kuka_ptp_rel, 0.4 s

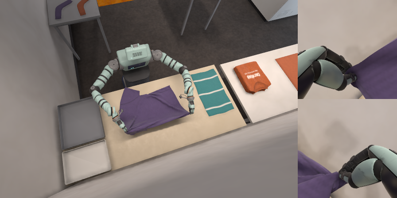R joints 94 71 -55 78 -118 39 -170, 776 -268 217, 54 18 -82, 78 25 57, 0, tips 15 39 102, 18 44 105, 6 43 104. L joints 81 63 -32 74 64 -51 37, 796 324 200, 57 -6 -82, -81 8 -58, 0, tips 16 -36 103, 19 -48 106, 7 -45 105. Torso joints 108. Base. Camera 977 -164 1430, -32 13 -94, 30 95 3

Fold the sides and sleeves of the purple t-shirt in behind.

R: PTP_REL {A1 -1.96, A2 -0.30, A3 -1.41, A4 2.06, A5 -6.49, A6 0.94, A7 6.87}
L: PTP_REL {A1 -2.05, A2 -1.01, A3 -0.90, A4 -0.64, A5 0.09, A6 0.13, A7 -0.39}
